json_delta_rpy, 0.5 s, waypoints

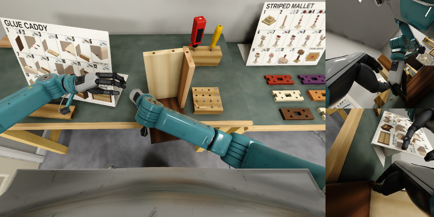R 454 67 842, 50 -32 -81, 59 81 4, 0, tips 15 36 125, 16 56 127, 6 45 65. L 428 158 948, 12 -82 -56, 1 57 -82, 44, tips 15 -18 125, 21 -76 126, 4 -76 126. Base. Head 0 62. Camera 125 0 1365, 47 0 -88, 0 -100 0

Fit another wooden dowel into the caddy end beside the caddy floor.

{"right": {"position": {"x": 0.2, "y": 0.5, "z": -0.6}, "rotation": {"roll": -0.6, "pitch": -0.2, "yaw": 0.0}, "grip": 0.14, "thumb": {"thumb_x": 0.7, "thumb_y": -7.5, "thumb_z": -1.0}, "index": {"index_x": -1.8, "index_y": 15.0, "index_z": -2.3}, "middle": {"middle_x": 0.0, "middle_y": -1.0, "middle_z": 5.0}}, "left": {"position": {"x": 0.3, "y": 0.2, "z": -0.1}, "grip": 0.46, "thumb": {"thumb_x": -0.1, "thumb_y": 0.2, "thumb_z": 0.0}, "index": {"index_x": 0.0, "index_y": -0.1, "index_z": 0.0}, "middle": {"middle_x": 0.0, "middle_y": -0.1, "middle_z": 0.0}}, "base": {"forward": 0.0, "left": 0.2, "turn_left": 0.0}, "head": {"pan": -0.4, "tilt": -0.6}}
